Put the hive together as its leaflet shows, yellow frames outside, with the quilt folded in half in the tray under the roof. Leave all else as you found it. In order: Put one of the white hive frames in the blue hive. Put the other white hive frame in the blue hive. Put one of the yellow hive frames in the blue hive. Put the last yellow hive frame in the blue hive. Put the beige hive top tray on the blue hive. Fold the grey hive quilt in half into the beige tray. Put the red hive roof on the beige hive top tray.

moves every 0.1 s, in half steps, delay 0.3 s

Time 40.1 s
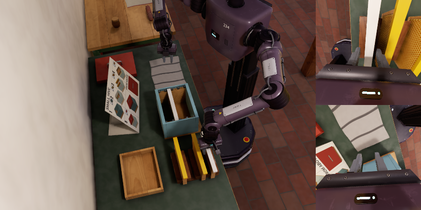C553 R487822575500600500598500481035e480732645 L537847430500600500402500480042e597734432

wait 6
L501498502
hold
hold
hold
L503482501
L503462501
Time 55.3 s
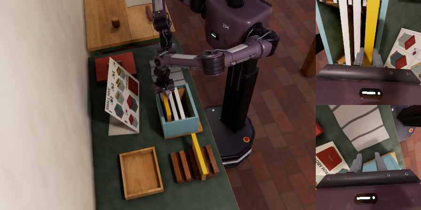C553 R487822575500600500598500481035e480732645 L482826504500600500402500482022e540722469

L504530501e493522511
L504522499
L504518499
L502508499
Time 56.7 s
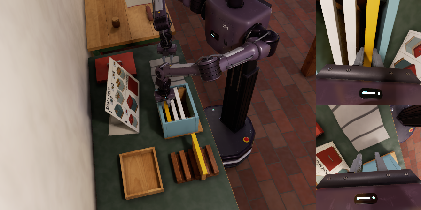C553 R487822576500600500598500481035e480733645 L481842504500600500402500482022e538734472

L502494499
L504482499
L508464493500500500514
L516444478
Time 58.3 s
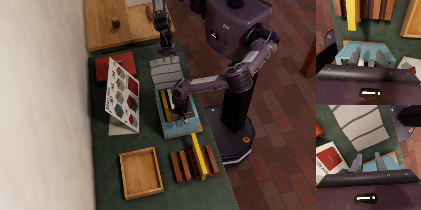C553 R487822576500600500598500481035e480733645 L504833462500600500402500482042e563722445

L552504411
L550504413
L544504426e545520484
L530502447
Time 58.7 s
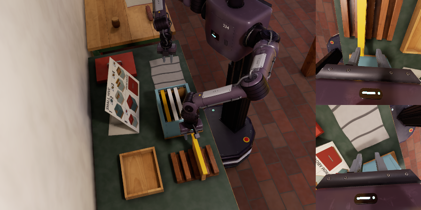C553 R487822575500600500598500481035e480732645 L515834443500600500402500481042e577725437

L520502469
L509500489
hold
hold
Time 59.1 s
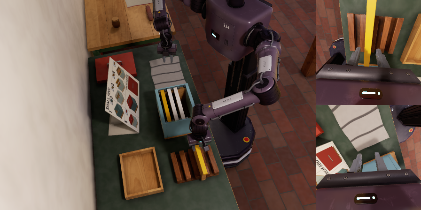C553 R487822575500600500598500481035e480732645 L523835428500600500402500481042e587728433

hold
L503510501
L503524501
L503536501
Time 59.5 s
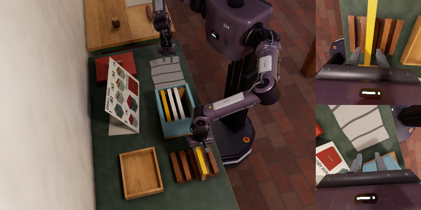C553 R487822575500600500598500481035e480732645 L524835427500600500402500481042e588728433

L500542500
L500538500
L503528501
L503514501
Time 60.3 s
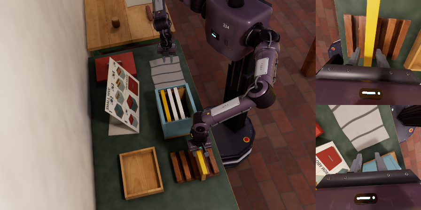C553 R487822575500600500598500481035e480732645 L524847427500600500402500481042e585734434

L502498499500500500460
hold
L503498501500500500460
hold
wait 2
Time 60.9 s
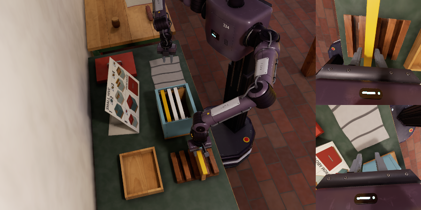C553 R487822575500600500598500481035e480732645 L524847427500600500402500481026e585734434

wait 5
L503482501
L503462501
L501432502
L501408504e516454499
L501394504e521448500
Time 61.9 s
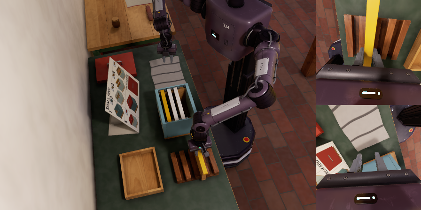C553 R487822575500600500598500481035e480732645 L524846427500600500402500481022e585734434

L502392508e521452502
L499392517e516454503
L497400530e508460506
L493412552e502462508
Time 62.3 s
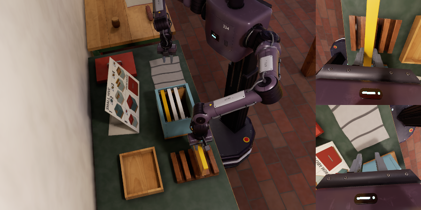C553 R487822575500600500598500481035e480733645 L524828427500600500402500481022e590725433

L489426573e493458513
L488446588e480456517
L487464598e471470515
L486482603e464482513
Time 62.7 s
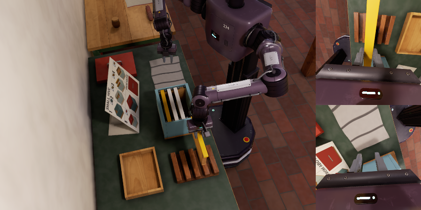C553 R487822575500600500598500481035e480732645 L523807434500600500402500481022e594715434

L486492603e456476520
L488496604e449476524
L488496604e446486523
L487496605e443494524
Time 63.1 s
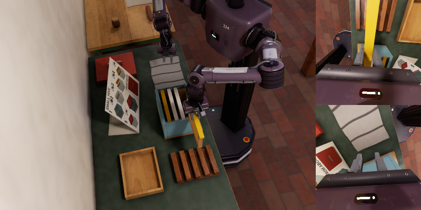C553 R487822576500600500598500481035e480733645 L520799455500600500402500481022e589709437

L487498605e438496530
L488500604e435498535
L488500602e435502539
L489506598501502502500e434506544
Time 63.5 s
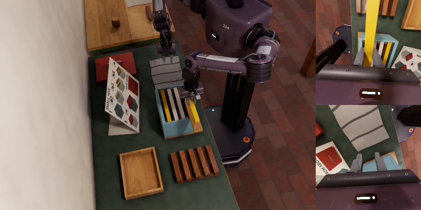C553 R487822575500600500598500481035e480733645 L516799477500600500402500481022e577705443

L490512589e438508544
L494516563
L497518532
L501510510
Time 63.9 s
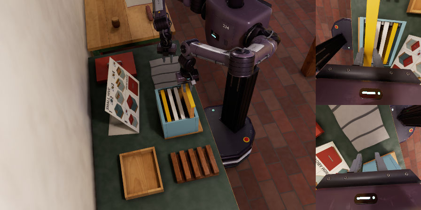C553 R487822576500600500598500481035e480733645 L513800500500600499402500481022e562705451

hold
hold
hold
L504512501
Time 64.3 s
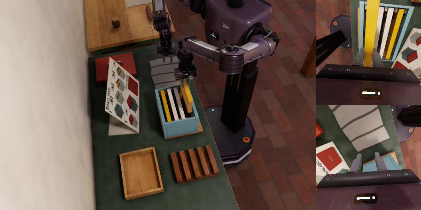C553 R487822576500600500598500481035e480732645 L511804510500600500402500482022e555707456

L502532499
L504560499
L502582499
L504594499e474554510
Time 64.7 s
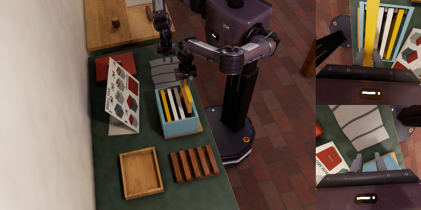C553 R487822576500600500598500481035e480732645 L511805509500600500402500482022e555708456

L504594499e476554512
L504580501e480548510
L504560501e486536509
L504540499
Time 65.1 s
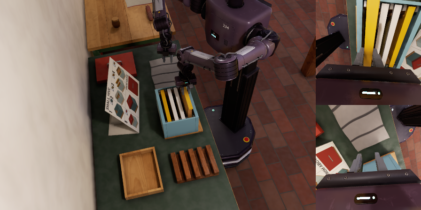C553 R487822575500600500598500481035e480733645 L511823509500600500402500482022e550718457

L504528499
L504522499
L502520499
L503510501
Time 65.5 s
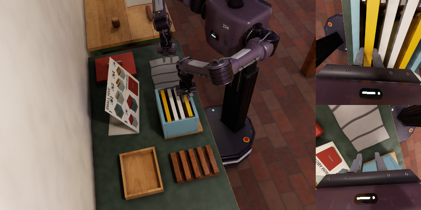C553 R487822576500600500598500481035e480733645 L511838509500600500402500482022e547727459

hold
hold
L502496499
hold
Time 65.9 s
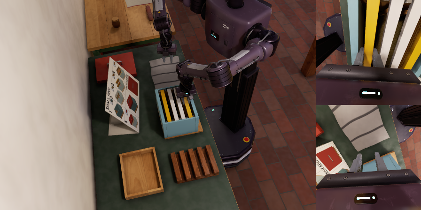C553 R487822575500600500598500481035e480733645 L511842509500600500402500482022e546730460

hold
hold
L504498501500500500510
L504498501500500500506
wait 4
L504494499
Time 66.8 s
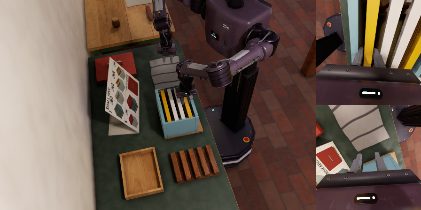C553 R487822576500600500598500481035e480733645 L511842509500600500402500482031e546730460

L503480497
L509460489500500500515
L519438473
L533430452
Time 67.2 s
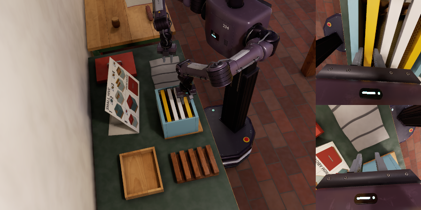C553 R487822576500600500598500481035e480733645 L511841509500600500402500482028e546730460

L547444429500504500500
L553464414500506500500e577462445
L556482409500506500500e581472450
L555492407500506500500e588482452
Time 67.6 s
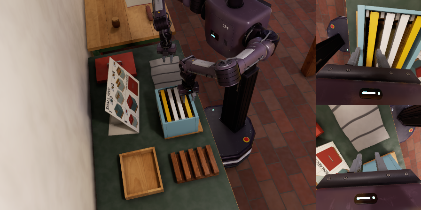C553 R487822576501600500598499481035e480733645 L516828501500600500402500482043e553722453

L555498407500506500500
L556498409500506500500e596514460
L557500409500506500500e607536460
L557500407499506498500e608542469
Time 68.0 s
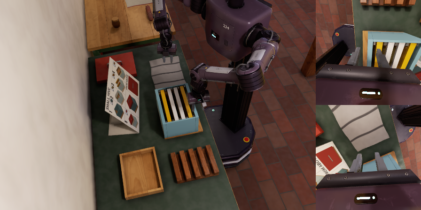C553 R487822575500600500598500481035e480733645 L528825481499600500401499487043e572715441

L558500404499506498500e603536481
L559500406500506500500
L560500410498506501500
L561498414498506501500
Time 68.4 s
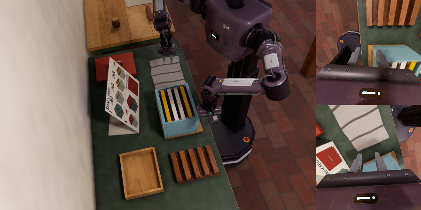C553 R487822575500600500598500481035e480733645 L539825461500600500400500492043e596721433

L564498415500506500500
L566500415500506500500e572524515
L569500418497506499500
L571498419497506499500
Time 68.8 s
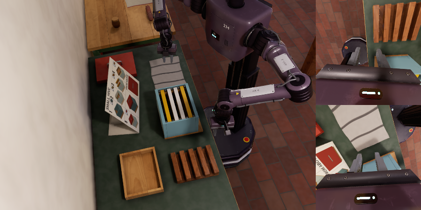C553 R487822575500600500598500481035e480732645 L553825441499600500400499496043e618725433

L574498422500506500500
L575498424500506500500
L576498428498508501500
L580498429497508499500
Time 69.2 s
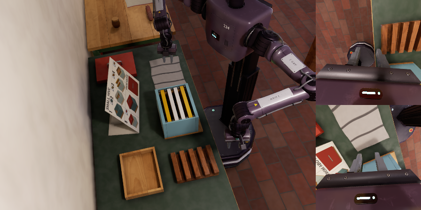C553 R487822575500600500598500481035e480733645 L568825422500600500400500501043e634730437

L584500432499506498500
L582500435500506500500
L584498434498506501500
L584500434497506499500
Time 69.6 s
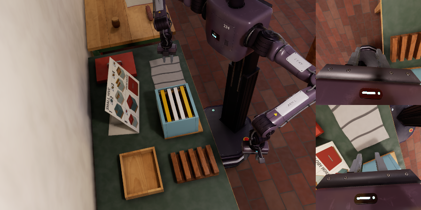C553 R487822575500600500598500481035e480733645 L586825406500600500400500506043e644734442

L585504436499508498500
L581514437500508500500
L578530440498508501500
L569548447497508499500
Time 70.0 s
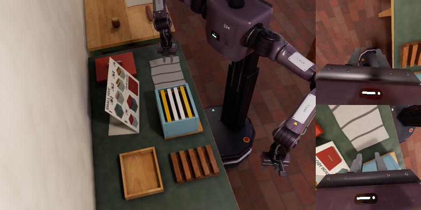C553 R487822575500600500598500481035e480733645 L604826391500600500401500511043e649736446

L556570457
L537586470
L522594485e447530477
L510588497e455538483
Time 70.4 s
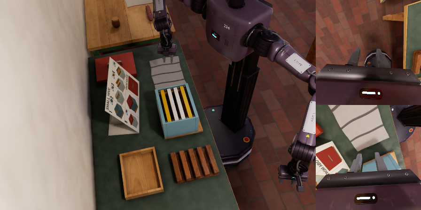C553 R487822575500600500598500481035e480733645 L620834378500600500401500516043e645735443

L503566503e467536489
L499538504e479522494
L499516504
hold
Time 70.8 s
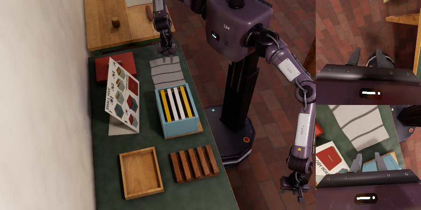C553 R487822575500600500598500481035e480733645 L625854375500600501401500517043e634740437

hold
L501498504
hold
hold
L499496504
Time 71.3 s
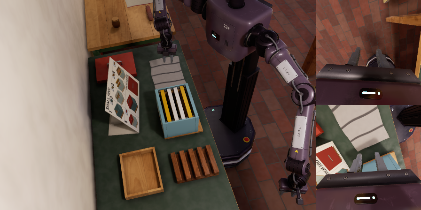C553 R487822575500600500598500481035e480733645 L625858375500600500401500517043e631743437

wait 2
L501498504
hold
B500500499
B500500494
B499501486
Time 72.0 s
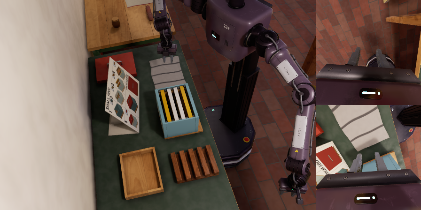C553 R487822575500600500598500481035e480733645 L625858375500600500401500517043e631743437

B498502477
B498502469
B497502462
B497503455
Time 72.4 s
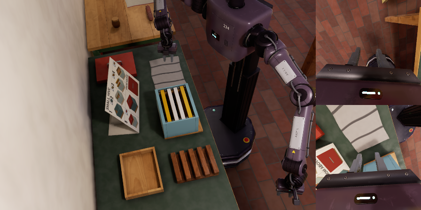C553 R488822578500600500598500478035e482733647 L620858374500600500402500519043e629743436

B496504448
B496504442
B496504436
B495505431
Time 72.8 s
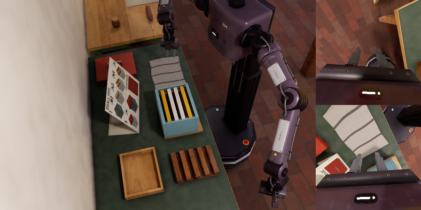C553 R492822590500600500594500466035e494733658 L598858371500600500405500531043e616743431

B495505427
B495506424
B495506422
B494506420
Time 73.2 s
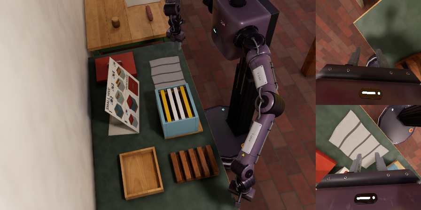C553 R503822607500600500585500448035e517733673 L562858371500600500413500550043e593743427

B494505418
B495505418
B495506419
B495506422
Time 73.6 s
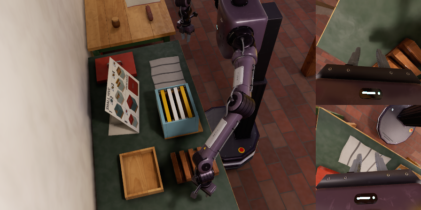C553 R519822625500600500570500429035e549733686 L520858382500600500428500569043e564743428

B495505424
B495505427
B495505432
B496505437
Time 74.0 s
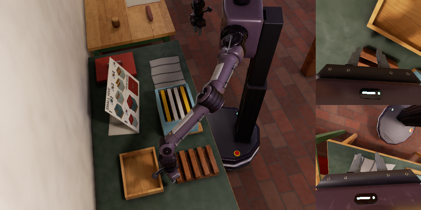C553 R540822638500600500551500414035e584733690 L481858403500600500447500585043e535743437

B496504442
B496503447
B497503455
B498503462
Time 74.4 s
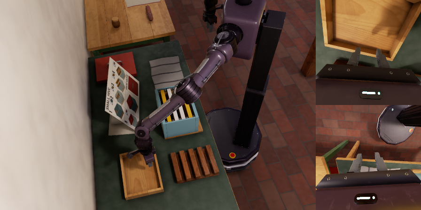C553 R560822645500600500532500405035e614733687 L454858427500600500465500594043e513743450

B498502470
B498501478
B499501486
hold
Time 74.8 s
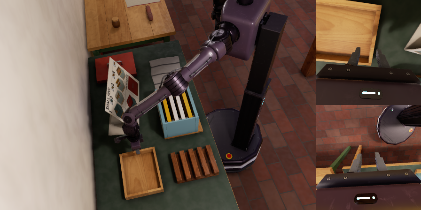C553 R573822648500600500519500402035e633733681 L439858445500600500478500598043e499743461

hold
hold
hold
hold
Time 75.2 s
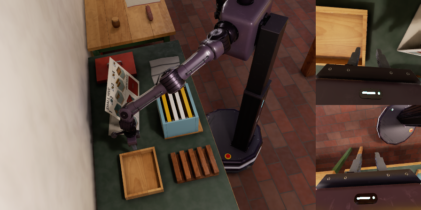C553 R576822648500600500516500401035e639733679 L435858450500600500482500598043e495743465

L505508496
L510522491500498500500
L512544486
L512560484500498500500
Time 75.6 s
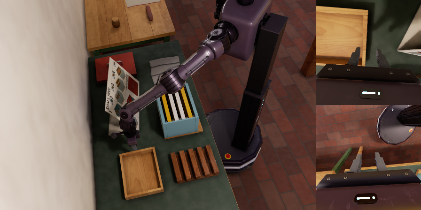C553 R576822648500600500516500401035e639733679 L435858450500600500482500598043e496743465

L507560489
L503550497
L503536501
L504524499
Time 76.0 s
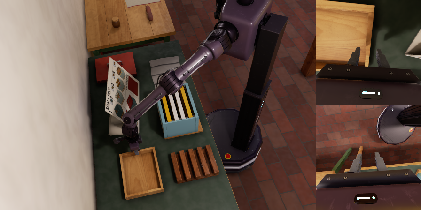C553 R576822648500600500516500401035e639733679 L437869447501600500480500598043e494749469

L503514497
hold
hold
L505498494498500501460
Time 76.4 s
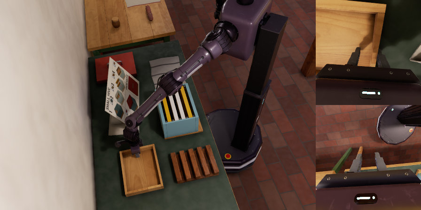C553 R576822648500600500516500401035e639733679 L437876447500600501480499598043e493758474

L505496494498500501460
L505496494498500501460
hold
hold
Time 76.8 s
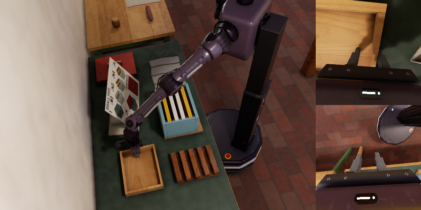C553 R576822648500600500516500401035e639733679 L437877448500600501480499598043e493759474

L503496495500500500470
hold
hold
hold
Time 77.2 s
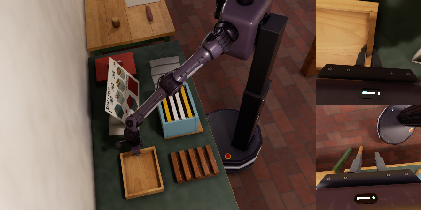C553 R576822648500600500516500401035e639733679 L437877447500600500480500598012e493759474

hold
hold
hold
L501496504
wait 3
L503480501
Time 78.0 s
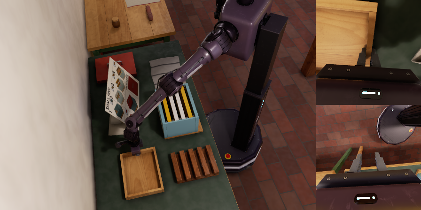C553 R576822648500600500516500401035e639733679 L437877447500600500480500598012e493759474

L503460501
L503430495
L506406498
L506392500
